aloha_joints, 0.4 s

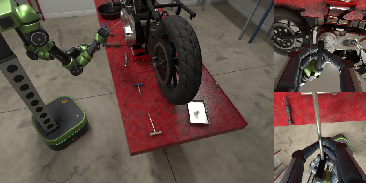R joints 8 20 114 51 -100 137, 577 -173 968, 13 23 -97, -48 -84 -26, 0, tips 0 -4 144, 12 3 146, -12 2 146. L joints -56 1 102 -85 -67 -15, 526 -149 961, 87 -50 -1, 50 87 2, 10, tips 0 13 144, 12 -13 146, -12 -13 146. Torso joints 558. Base. Camera -165 -1317 1906, 47 46 -76, 72 -70 2
[-0.978, 0.013, 1.774, -1.482, -1.162, -0.256, 0.08, 0.000, 0.013, 0.144, 0.012, -0.013, 0.146, -0.012, -0.013, 0.146, 0.141, 0.342, 1.984, 0.882, -1.741, 2.384, 0.00, 0.000, -0.004, 0.144, 0.012, 0.003, 0.146, -0.012, 0.002, 0.146, 0.558, 0.000, 0.000, 0.000]

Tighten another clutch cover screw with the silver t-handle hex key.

[-0.967, 0.010, 1.739, -1.630, -1.118, -0.307, 0.00, 0.000, -0.003, 0.136, 0.012, 0.003, 0.139, -0.012, 0.001, 0.140, 0.142, 0.342, 1.984, 0.883, -1.741, 2.384, 0.00, 0.000, 0.006, 0.140, 0.012, -0.005, 0.142, -0.012, -0.006, 0.142, 0.558, 0.000, 0.000, 0.000]
